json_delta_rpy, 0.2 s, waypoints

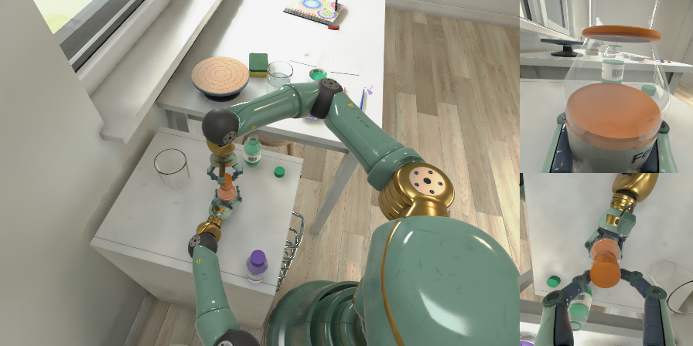R 432 -195 127, 0 0 -100, 95 31 0, 23, tips 0 -18 96, 0 16 96. L 430 -224 42, -8 -100 0, -100 8 0, 8, tips 0 14 94, 0 -5 94. Camera 290 144 701, 10 -54 -83, -97 -24 4

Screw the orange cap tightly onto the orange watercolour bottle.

{"right": {"position": {"x": 0.0, "y": 0.0, "z": -3.0}, "grip": 0.10, "thumb": {"thumb_x": 0.0, "thumb_y": 13.0, "thumb_z": -4.2}, "index": {"index_x": 0.0, "index_y": -17.3, "index_z": -6.3}}, "left": {"position": {"x": 0.1, "y": 0.1, "z": 0.0}, "grip": 0.00, "thumb": {"thumb_x": 0.0, "thumb_y": -7.3, "thumb_z": -2.0}, "index": {"index_x": 0.0, "index_y": 9.3, "index_z": -3.5}}}
